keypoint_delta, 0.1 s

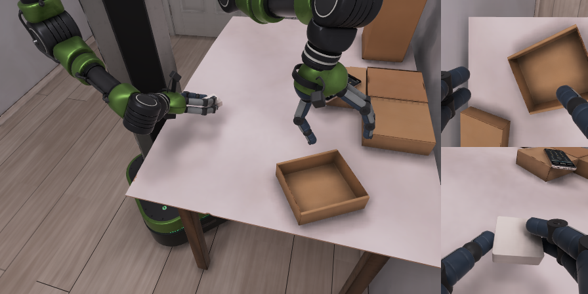R -82 552 698, 80 39 47, 57 -20 -80, 35, tips 0 -27 145, 12 20 145, -12 31 147. L 189 426 416, 37 89 -28, -86 44 26, 86, tips 0 51 146, 12 -52 147, -12 -52 147. Camera 644, -6 73 68, 100 8 0

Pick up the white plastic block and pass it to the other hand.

R534480435519492478498498499t500508498i500500500m500486497 L469486515473500496501524559t500502499i500500499m500500499
